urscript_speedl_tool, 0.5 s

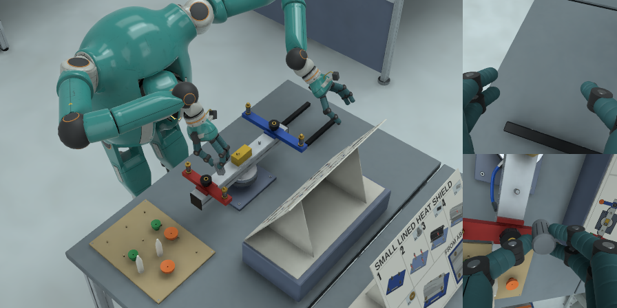R -80 1349 1246, 31 93 -18, 86 -36 -36, 13, tips 0 -14 144, 12 17 146, -12 15 146. L 334 1460 1574, 67 67 -33, -46 1 -89, 90, tips 0 54 146, 12 -53 147, -12 -53 146. Base. Camera 1560, -2 73 69, 100 3 0

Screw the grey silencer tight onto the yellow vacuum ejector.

speedl(in_tool([0.137, 0.030, -0.006, 0.45, 0.14, -0.50]), a=5) # right
rq_move(254) # right
set_thumb([0.000, 0.000, 0.000]) # right
set_index([0.000, 0.000, 0.000]) # right
set_middle([0.000, 0.000, 0.000]) # right
speedl(in_tool([0.000, 0.000, 0.000, 0.00, 0.00, 0.00]), a=5) # left
rq_move(73) # left
set_thumb([0.000, 0.000, 0.000]) # left
set_index([0.000, 0.000, 0.000]) # left
set_middle([0.000, 0.000, 0.000]) # left
set_base([0.000, 0.000, 0.000])
